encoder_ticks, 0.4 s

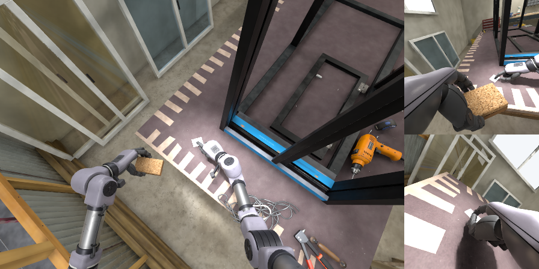R joints 4 -8 51 -118 25 90, 475 -25 -7, 20 15 -97, 78 57 25, 0, tips 33 78 95, 26 110 121, 5 40 64, -11 38 58, -27 36 54. L joints -19 19 124 40 -65 7, 370 231 175, -7 -42 -91, -99 17 0, 57, tips 15 -10 125, 24 -82 125, 5 -82 125, -14 -82 122, -34 -76 110. Torso joints 521. Base. Camera 216 -1 908, 36 0 -93, -1 -100 0
2096,1960,2629,710,2327,3075,0,33,78,95,26,110,121,5,40,64,-11,38,58,-27,36,54,1834,2263,3455,2499,1310,2126,57,15,-10,125,24,-82,125,5,-82,125,-14,-82,122,-34,-76,110,521,0,0,2048

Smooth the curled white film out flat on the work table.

2077,1968,2703,616,2364,3176,0,34,79,95,26,109,122,5,40,63,-11,38,58,-27,36,54,1893,2230,3393,2510,1283,2066,42,16,-28,122,25,-71,124,5,-77,124,-16,-81,121,-35,-76,110,521,0,0,2048
